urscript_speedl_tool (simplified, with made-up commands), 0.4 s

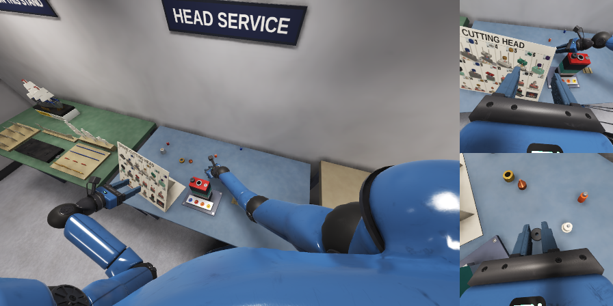R -145 891 522, -48 71 51, 73 0 68, 22. L -441 643 292, 39 57 72, 88 0 -48, 64. Base. Camera 1745, 0 80 60, 100 0 0

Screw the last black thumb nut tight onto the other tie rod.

right: speedl(in_tool([0.053, 0.009, -0.144, 0.26, 0.00, -0.26]), a=5)
right: rq_move(255)
left: speedl(in_tool([0.000, 0.000, 0.000, 0.00, 0.00, 0.00]), a=5)
left: rq_move(82)
set_base([0.000, 0.000, 0.000])
